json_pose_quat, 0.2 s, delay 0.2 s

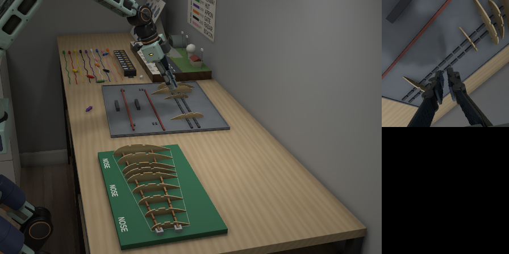R 669 139 953, 42 -2 -91, 48 85 20, 11. Base. Camera 250 -1455 1537, 27 87 -42, 96 -28 3
{"arm": {"position": [0.669, 0.139, 0.953], "rotation": [0.209, 0.267, 0.940, 0.047], "gripper": 0.011}, "base": [0.000, 0.000, 0.000]}

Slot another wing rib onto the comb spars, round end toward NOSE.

{"arm": {"position": [0.704, 0.236, 0.952], "rotation": [0.216, 0.096, 0.971, 0.011]}}
